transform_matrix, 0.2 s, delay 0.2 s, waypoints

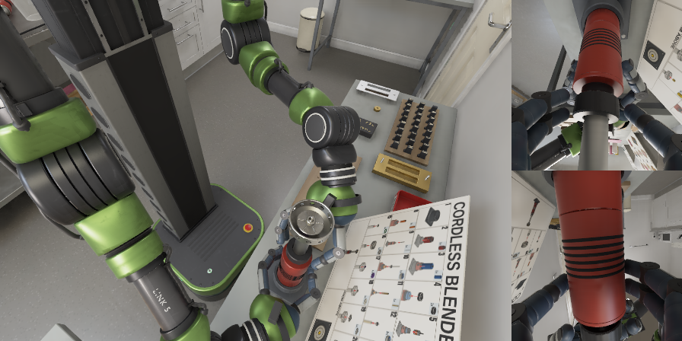R 477 -82 899, -24 96 -13, -97 -24 -1, 53, tips 0 -36 145, 12 35 146, -12 35 146. L 477 -72 958, -4 -63 -77, 100 -5 -1, 59, tips 0 39 145, 12 -38 146, -12 -37 146. Base. Camera 521 -265 1434, -38 47 -79, 78 63 0
right matrix: 0.039 -0.971 -0.236 0.477 -0.129 -0.239 0.962 -0.082 -0.991 -0.008 -0.135 0.899; gripper: 0.053; thumb: 0.000 -0.036 0.145; index: 0.012 0.035 0.146; middle: -0.012 0.035 0.146
left matrix: 0.034 0.998 -0.043 0.477 0.772 -0.054 -0.634 -0.072 -0.635 -0.012 -0.772 0.958; gripper: 0.059; thumb: 0.000 0.039 0.145; index: 0.012 -0.038 0.146; middle: -0.012 -0.037 0.146
base: 0.000 0.000 0.000

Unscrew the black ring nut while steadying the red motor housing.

right matrix: 0.049 -0.946 -0.320 0.478 -0.124 -0.323 0.938 -0.082 -0.991 -0.006 -0.133 0.899; gripper: 0.038; thumb: 0.000 -0.018 0.142; index: 0.012 0.020 0.144; middle: -0.012 0.020 0.144
left matrix: 0.168 0.975 -0.143 0.478 0.747 -0.220 -0.628 -0.073 -0.644 -0.002 -0.765 0.960; gripper: 0.060; index: 0.012 -0.037 0.147
base: 0.000 0.000 -0.001
